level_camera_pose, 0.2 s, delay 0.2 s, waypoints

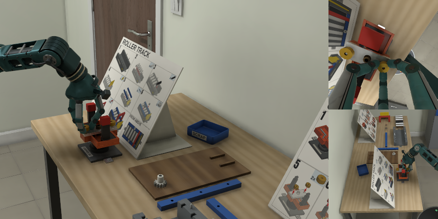R -227 553 1203, 0 100 -1, -92 -1 -40, 19, tips 0 -18 153, 16 9 152, -15 9 152. Base. Camera 646, 0 38 92, 100 -1 0
R443638551500600499408499460019t500500500i500500500m500500500 B500500500

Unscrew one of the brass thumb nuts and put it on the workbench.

R443638551500600500456500410004t500512494i483490490m514492492
